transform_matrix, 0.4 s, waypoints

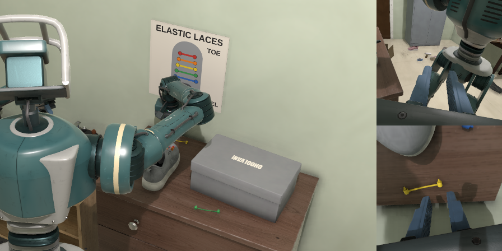R 621 -315 65, 20 -4 -98, 17 99 0, 24. L 401 86 201, -82 -56 -15, -56 83 0, 24. Base. Camera -982 -379 1113, 84 0 -54, 4 -100 7
right matrix: -0.964 0.170 0.203 0.621 0.166 0.985 -0.037 -0.315 -0.206 -0.002 -0.979 0.065; gripper: 0.024
left matrix: -0.128 -0.563 -0.817 0.401 -0.086 0.827 -0.556 0.086 0.988 -0.001 -0.154 0.201; gripper: 0.024
base: 0.000 0.000 0.000

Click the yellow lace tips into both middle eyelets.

right matrix: -0.965 0.163 0.206 0.628 0.160 0.987 -0.034 -0.313 -0.209 0.000 -0.978 0.024; gripper: 0.021
left matrix: -0.129 -0.563 -0.816 0.401 -0.088 0.827 -0.556 0.086 0.988 0.000 -0.156 0.201
